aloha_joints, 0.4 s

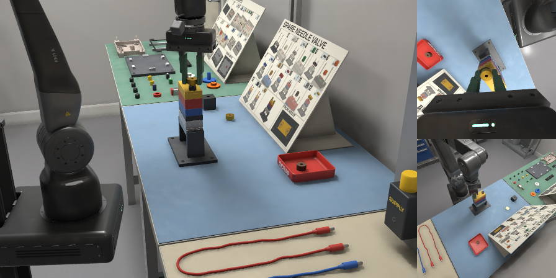R joints -23 1 94 0 86 -51, 371 65 211, 0 0 -100, -96 26 0, 26. Torso joints 380. Base. Camera 363 -1150 598, 3 91 -41, 100 -4 -1
[-0.410, 0.012, 1.633, 0.002, 1.494, -0.895, 0.24, 0.380, 0.000, 0.000, 0.000]

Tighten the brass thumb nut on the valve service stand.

[-0.411, 0.012, 1.634, 0.001, 1.493, -0.639, 0.21, 0.380, 0.000, 0.000, 0.000]
